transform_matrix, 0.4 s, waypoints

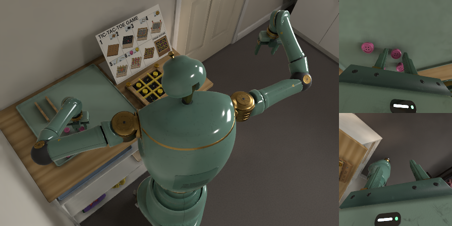R 405 -510 294, 1 0 -100, -17 -99 0, 75. L 304 455 32, 0 0 -100, -9 -100 0, 41. Base. Camera -499 257 1386, 50 -17 -85, -23 -97 5
right matrix: 0.986 -0.168 0.007 0.405 -0.168 -0.986 0.000 -0.510 0.007 -0.001 -1.000 0.294; gripper: 0.075
left matrix: 0.996 -0.092 0.002 0.304 -0.092 -0.996 -0.005 0.455 0.003 0.005 -1.000 0.032; gripper: 0.041
base: 0.000 0.000 0.000

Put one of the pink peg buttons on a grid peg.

right matrix: 0.986 -0.169 0.002 0.404 -0.169 -0.986 -0.001 -0.510 0.002 0.000 -1.000 0.293
left matrix: 0.996 -0.091 0.003 0.304 -0.091 -0.996 -0.005 0.455 0.004 0.005 -1.000 0.032; gripper: 0.035
